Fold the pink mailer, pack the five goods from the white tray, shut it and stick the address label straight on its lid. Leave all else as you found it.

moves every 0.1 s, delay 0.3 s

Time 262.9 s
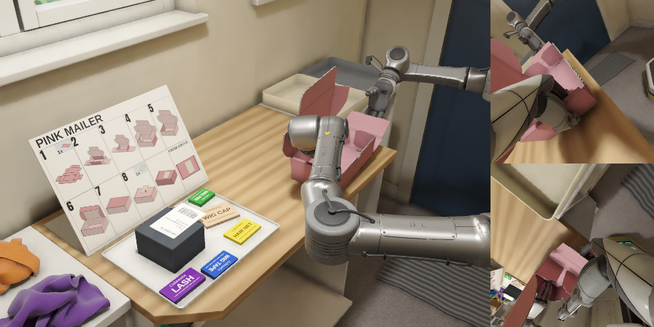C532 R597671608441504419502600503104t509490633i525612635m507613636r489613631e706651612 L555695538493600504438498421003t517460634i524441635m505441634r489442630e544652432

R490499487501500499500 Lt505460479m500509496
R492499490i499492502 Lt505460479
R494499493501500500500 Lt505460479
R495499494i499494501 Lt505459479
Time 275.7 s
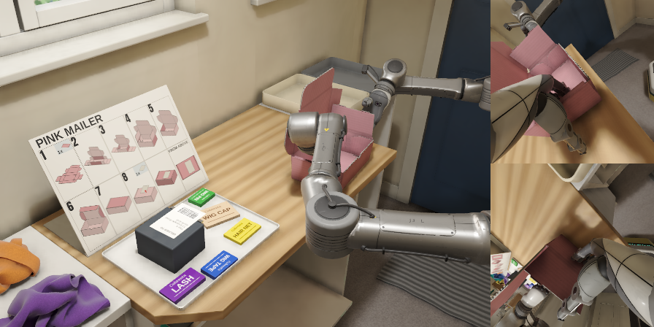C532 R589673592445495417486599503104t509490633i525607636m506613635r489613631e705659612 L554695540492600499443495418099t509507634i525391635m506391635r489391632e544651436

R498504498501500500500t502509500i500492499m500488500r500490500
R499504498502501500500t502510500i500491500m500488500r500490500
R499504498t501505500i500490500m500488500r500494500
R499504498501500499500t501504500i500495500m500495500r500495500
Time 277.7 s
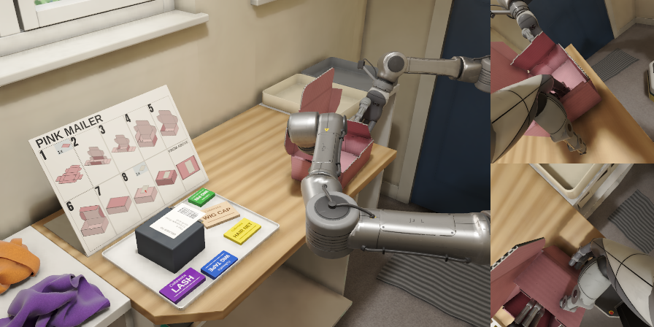C532 R586678588444547432513586549067t511506634i525589635m506589635r489589631e696639612 L554695540492600499443495418099t509507634i525391635m506391635r489391632e544651436

R497501494513503492500t501507500
R497502494513503492500t501506500
R496502495512503493500t501506500
R496503495512503493500
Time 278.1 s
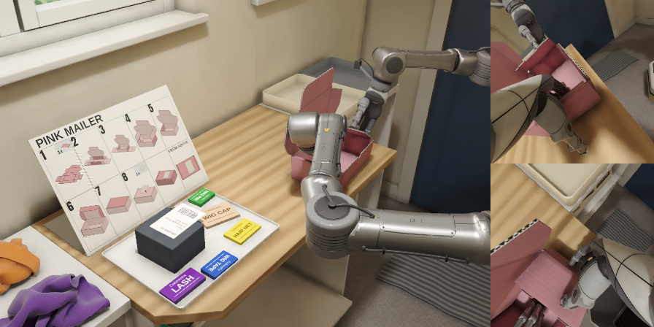C532 R585679586448564444524574562063t512510634i525589635m506589635r489589631e689633610 L554695540492600499443495418099t509507634i525391635m506391635r489391632e544651436

R497503495512503492500e476487492 Lm501497502
R497502495510502493500 Lm501498502
R497502497508502495500t500503501
R498502498506501497500t500502501
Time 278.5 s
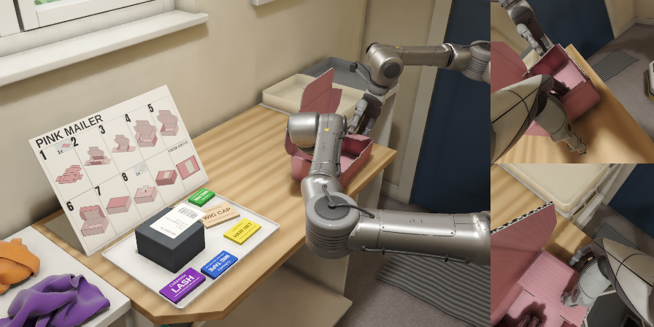C532 R584680585453578459534559573059t513514634i525589635m506589635r489589631e680628608 L554695540492600499443495418099t509507634i525391635m506390635r489391632e544651436

R499502499504501497500t500501500
hold
Rt500499500
hold
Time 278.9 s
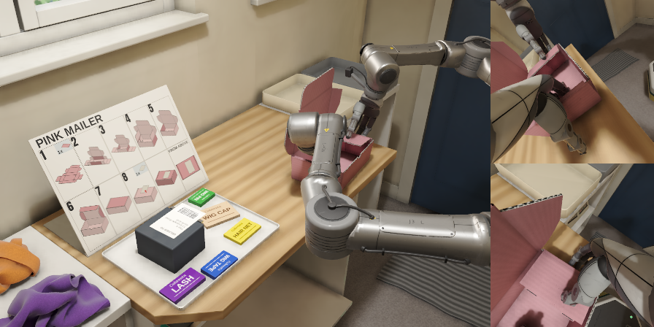C532 R584681584457584469539549578057t513515634i525589635m506589635r489589631e676626606 L554695540492600499443495418099t509507634i525391635m507390635r489391632e544652436

Rt500499500 Lm501498502
R499501499502500499500t500499500
R498504499506501497500 Lm501499502
R497506499508502495500t500499500
R497507499509502493500
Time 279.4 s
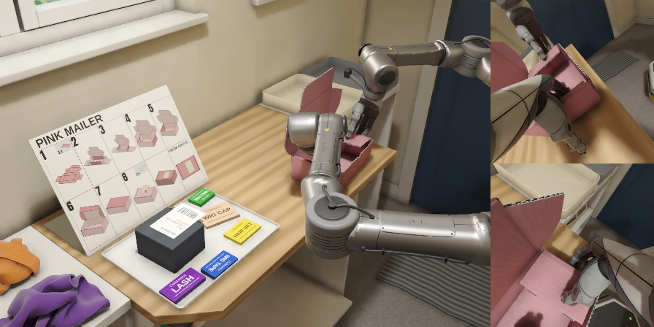C532 R583681584458585470540548578058t513514634i525589635m506589635r489589631e675625605 L554695540492600499443495418099t509507634i525391635m507391635r489391632e544652436

R497506499509502494500
R498507499509502494500
R499508500507502496500 Lm501499501
R500509501502501499500
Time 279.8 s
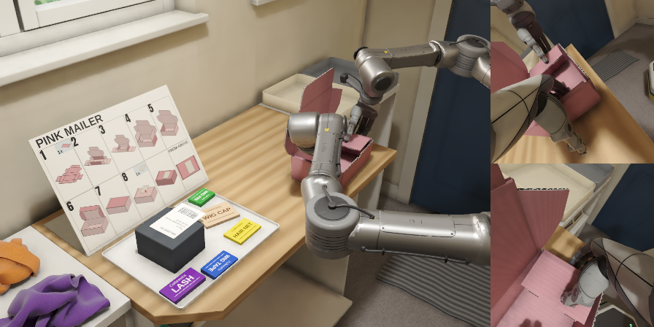C532 R583683584464591481545535582060t512513634i525589635m506589635r489589631e668624602 L554695540492600499443495418099t509507634i525391635m507391635r489391632e544652436

R501509501499500500500
R501506501
Lm501500502
R500501500
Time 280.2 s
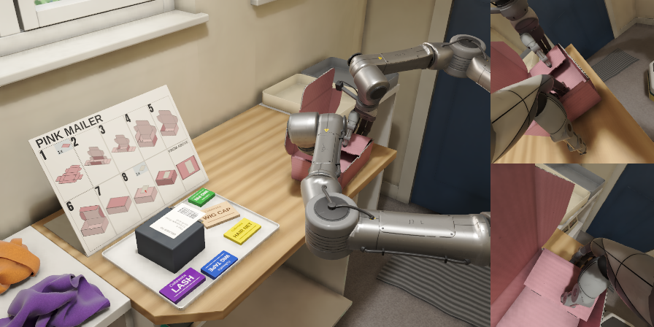C532 R583687585467593487547529583060t512513634i525589635m506589635r489589631e665624601 L554695540492600499443495418099t509507634i525391635m506390635r489391632e544652436

hold
R500502500501500499500i500497500m500497500r500497500 L501510498
R500503500504501497500i500493500m500494500r500493500
R500504500506501496500i500490500m500491500r500491500
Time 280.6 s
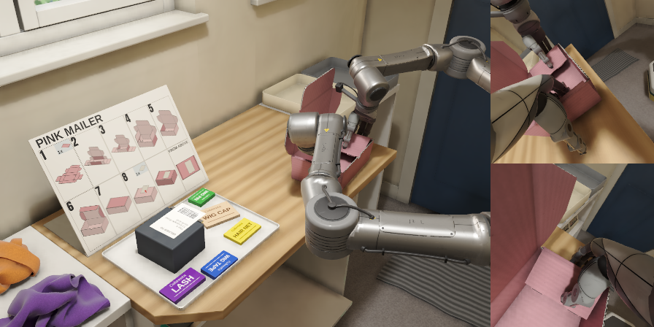C532 R583687585467593487547529583060t512513634i525589635m506589635r489589631e665625602 L554695540492600499443495418099t509507634i525391635m506390635r489391632e544652436

R499505500507502496500i500490500m500490500r500490500 Lm501500503
R499506501507502495500i500490500m500489500r500490500 Lm501501503
R500507501507502495500t500508500i500499500m500501500r500497500e483496490
R500508501508502495500t501509500
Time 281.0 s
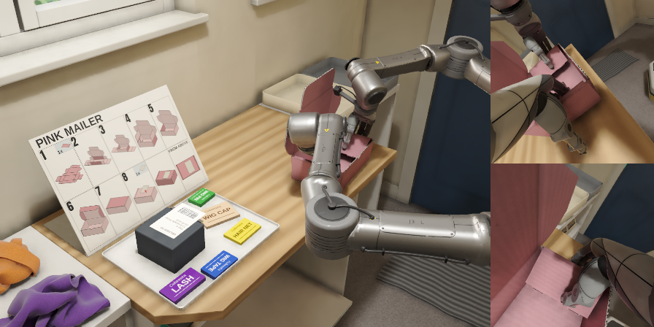C532 R583689585471596494550520584050t512512634i525578635m506579635r489579631e661624600 L554695540492600499443495418099t509507634i525391635m506390635r489391632e544652435

R500509501508502495500t501511499i500498499m500500499r499500500e483494489
R501508502506501496500t501509499r500496500
R501503502503501498500t500507500i500496500m500496500
R500499500499500500500t500506499i500497500m500497500r500496500 Lm501502502
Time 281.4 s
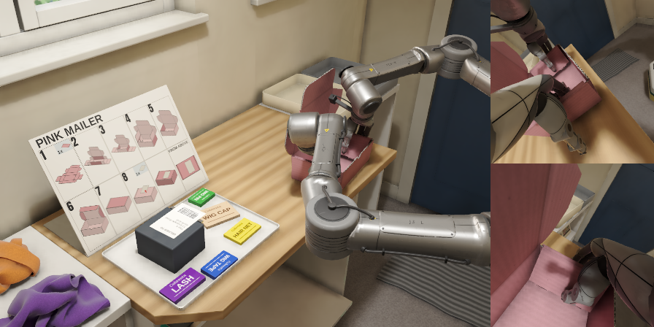C532 R583692586479597506553506584040t514520634i525575635m506577635r489575631e655622595 L554695540493600500443495418099t509507634i525391635m506390636r489391632e544652435

Rt500505499i500497500m500497500r500497500
Rt500506499i500496500m500497500r500498500
Rt500507499i499495499m500497500
Rt500509499i499495499m500497500
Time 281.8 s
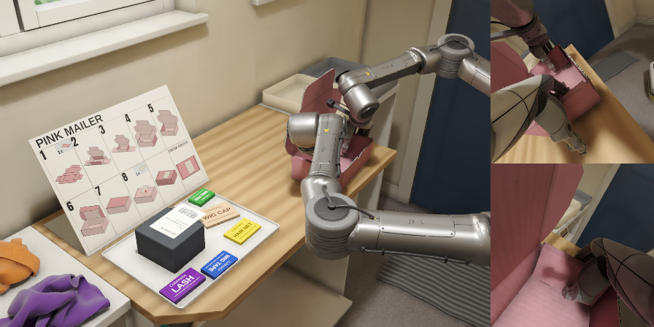C532 R583692586479598506553506584033t514523634i525572635m506574635r489572631e654621595 L554695540493600500443495418099t509507634i525391635m506391636r489391632e544652435

Rt500510499i499493499m500497500r500498499
Rt500510498i500492498m500496499r500497499 Lm501502501
Rt500510498i499490498m500494499
Rt500510498i499489497m500494498r500497499
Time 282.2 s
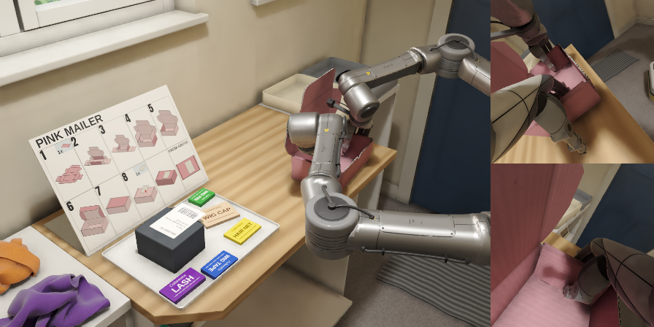C532 R583692586479598507553506584027t515528634i524571635m506571635r489571631e654621595 L554695540493600500443495418099t509507634i525391635m506391636r489391632e544652435

Rt499509498m500494498r500497499
Rt499509498i499490498r500499500
Rt499510497i499488496m500493498r500497500
R500500499501500499500t499511497i499487496 Lm501501503
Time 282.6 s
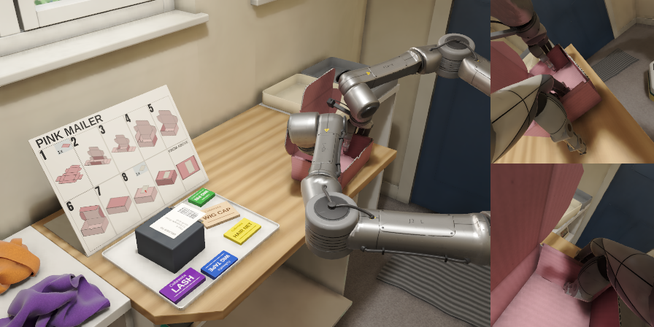C532 R583692587479598507554506584020t516533633i525568635m506569635r489569630e654621595 L554695541493600499443495418099t509507634i525391635m506392635r489391632e544652436

R501501500503500499500t499513497i498486496m500492498r500496499e495494495
R501501501503501498500t499514496r500496499
R501501501503501498500t499517495i498486496m500493498e493494494
R502502502503501497500t499520494i499485495m500492497
R502502503503501498500t499521494r500497499
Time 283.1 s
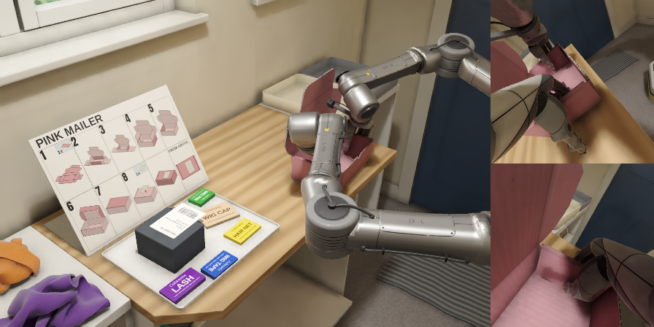C532 R584692587480598509554503584018t516532633i524566635m506567635r489567631e653619594 L554695540493600499443495418099t509507634i525391635m506391635r489391632e544652435

R502502503t499522493
R502502503501500499500t500524492i497485494r500497499
Rt500525492m499493497 Lm501503502
Rt500526491i498484494m499492497
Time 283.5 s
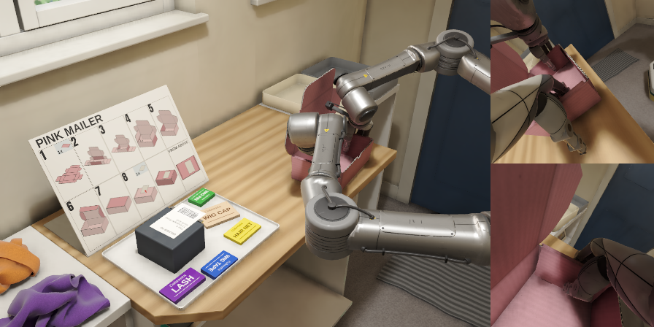C532 R584692587483598513555499584017t515531634i525565635m507565635r489566631e651618592 L554695540493600500443495418100t509507634i525391635m506390635r489391632e544651435

Rt500527490i498484493 Lm501504502
Rt500528490i498483493m500492496
Rt499528490m500492496r500497499
Rt499527490i498483493m500492496
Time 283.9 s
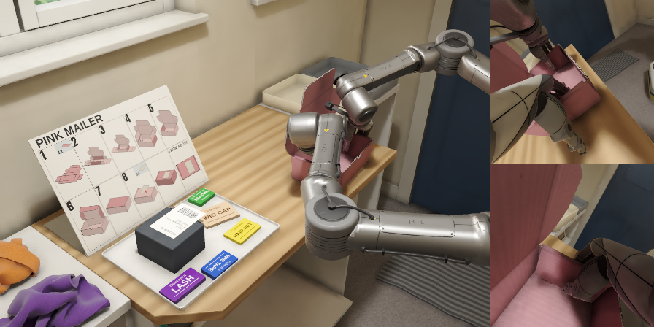C532 R584692588483598513555499584016t516532633i525564635m506564635r489565630e651618592 L554695540493600500443496418100t509507634i525391635m506390635r489391632e544651435

Rt499525490i497483493r500497499
Rt497521491i497481492m500490496r500499500
Rt498524490i497480491r500499500
Rt497522491i495482492
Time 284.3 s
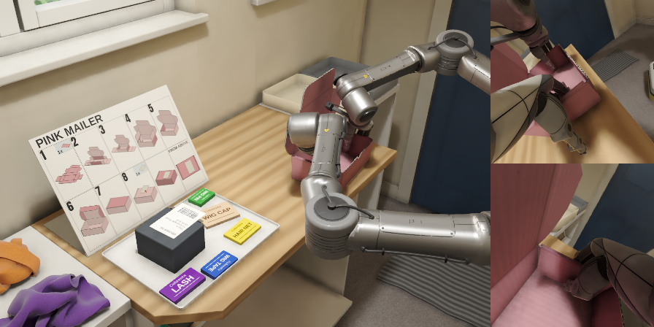C532 R584693588483598513555498584004t517541631i525560634m506561633r489562630e652618592 L554695540493600500443495418099t509507634i525391635m506391635r489391632e544651435

Rt498527488i491483492m499491496r500499500 Lm502503502
Rt499529487i493481491r500499500
R500502499t499531486i498478490m499489496r500498500
R499504499502500499500t498530486i501477489m499489495
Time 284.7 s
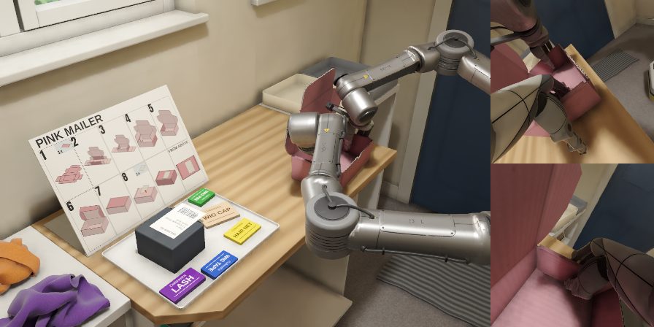C532 R585693588483598514555498583004t517539632i525559634m507560634r489561630e651618592 L554695540493600499443495418099t509507634i525391635m506391635r489391632e544651435

R499506499503500498500t498530486r500498499 Lm501503502
R498508500503500498500t498530486i496479490r500497499
R498509500502500498500t497530486
R498510500502500498500t504533484i495480491m500490496r500498500 Lm502503502
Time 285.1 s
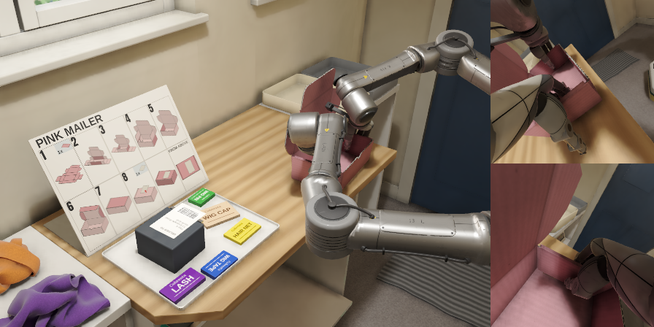C532 R585693588484598516555495583003t517540632i524559634m506559634r489561630e650618591 L554695540492600499443495418099t509507634i525391635m506391635r489391632e544651436

R498510500503499497500t504533484 L500512499
R498510500503499497500t504533484i493481491
R498511501502499498500t504532484m500490495r500497499
Rt503531485i495478490
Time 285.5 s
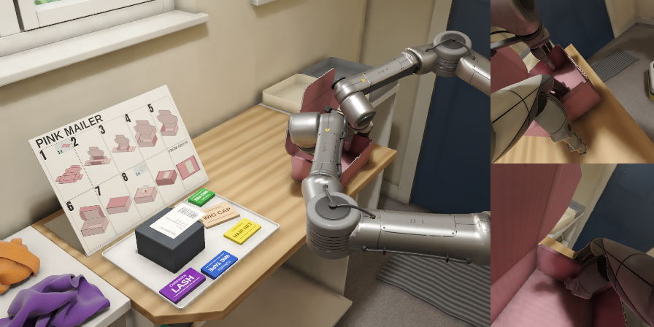C532 R585693588487597520556491583003t517540632i529559635m506559634r489560630e648618590 L554695540492600499443495418099t509507634i525391635m506391635r489391632e544652436

Rt503530485i503477490 Lm502503502
R500511502t503530485i501477489
Rt503530485
Rt503530485
